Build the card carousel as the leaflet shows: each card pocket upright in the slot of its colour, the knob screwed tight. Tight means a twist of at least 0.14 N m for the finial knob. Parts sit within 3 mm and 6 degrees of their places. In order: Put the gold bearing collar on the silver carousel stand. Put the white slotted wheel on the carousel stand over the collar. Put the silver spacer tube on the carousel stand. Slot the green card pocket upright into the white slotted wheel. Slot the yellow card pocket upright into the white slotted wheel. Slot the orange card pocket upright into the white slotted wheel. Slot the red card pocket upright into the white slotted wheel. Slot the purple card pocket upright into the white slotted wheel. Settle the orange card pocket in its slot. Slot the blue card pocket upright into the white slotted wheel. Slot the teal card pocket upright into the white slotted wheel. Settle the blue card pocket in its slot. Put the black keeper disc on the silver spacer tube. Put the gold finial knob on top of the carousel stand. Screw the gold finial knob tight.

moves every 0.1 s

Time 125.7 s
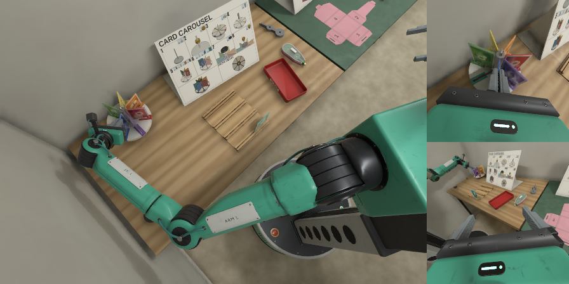C571 R673684401406535504506505600110e747714323 L410722344508564576599500489002e482692249

L501502499
hold
hold
hold
L501499499500497500500
L501499499500495500500e504505497
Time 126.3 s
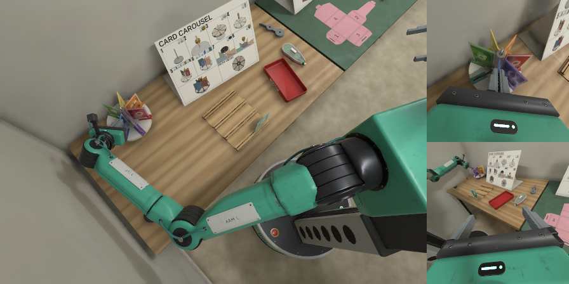C571 R673684401406535504506505600110e747714323 L411722344506564577600500492002e483692248

L502499499499494501500e505506496
L503499499499493501500
L505499499500488500500
L506499499500483499500
L507499500500482500500
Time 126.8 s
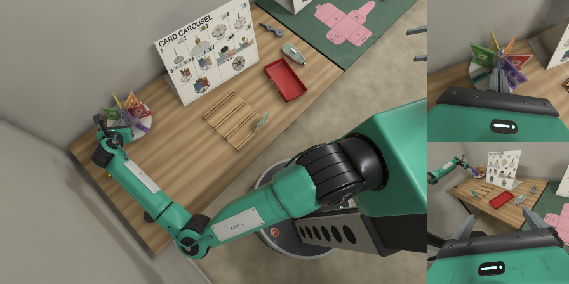C571 R673684401406535504506505600110e747714323 L413722344488564576599500515002e488696242

L508499500500482500500
L507499501500481500500
L507499501500481500500e511510493
L507499501500482500500e512513499
L507500502500482500500
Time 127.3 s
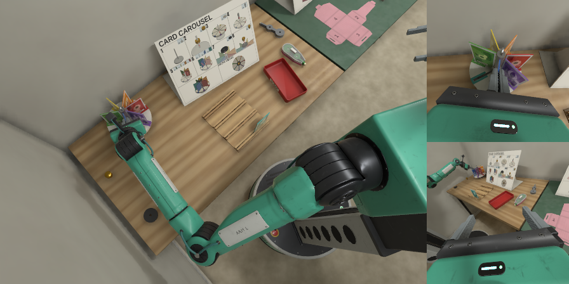C571 R673684402406535504506505600110e747714323 L416722345462564567587501549002e495701237

L507499503500481499500
L506499503500482499500
L505499502500486500500
L503499501500491500500
L502499500500498500500
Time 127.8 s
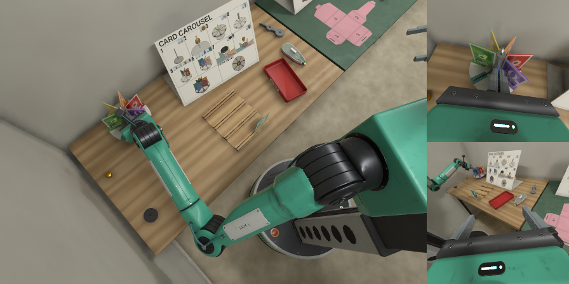C571 R673684402406535504506505600110e747714323 L418722346447564555572500569002e500709242

L501499499500503500500
hold
hold
hold
L501499499500500500515
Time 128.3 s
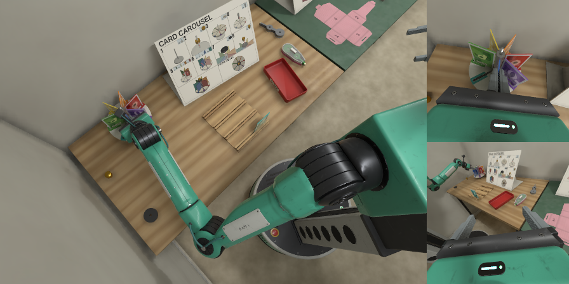C571 R673684401406535504506505600110e747714323 L419722346448564557574501567003e499708242

L501499499500500500507
hold
hold
hold
hold
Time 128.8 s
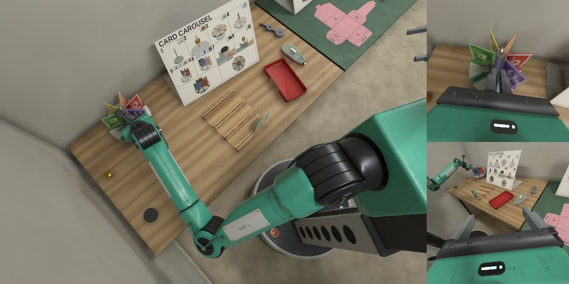C571 R673684401406535504506505600110e747714323 L419722346448564557574501567008e499708241

L501497499500500500509
L501494498500500500514
L503488497
L505481496
L512477498500503500500
